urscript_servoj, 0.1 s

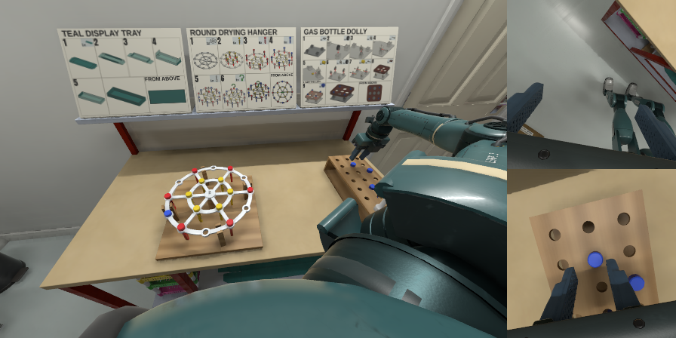R joints 105 97 -120 58 99 -65 -9, 283 -760 964, 18 -10 -98, -51 -86 -1, 35. L joints -23 117 28 103 114 -87 24, 406 398 1162, 0 0 -100, 0 -100 0, 110. Torso joints 477. Base. Head -37 42. Camera 96 -51 1412, 59 -45 -67, -61 -79 0
servoj([1.8379, 1.6927, -2.0964, 1.0125, 1.7224, -1.1324, -0.1591]) # right
rq_move(173) # right
servoj([-0.4026, 2.0334, 0.4801, 1.7979, 1.9911, -1.5097, 0.4162]) # left
rq_move(0) # left
set_torso([0.477])
set_base([0.000, 0.000, 0.0000])
set_head([-0.6529, 0.7279])

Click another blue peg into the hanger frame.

servoj([1.8201, 1.6676, -2.1395, 0.9771, 1.7732, -1.0891, -0.1821]) # right
set_base([0.000, 0.000, -0.0001])
set_head([-0.6519, 0.7281])
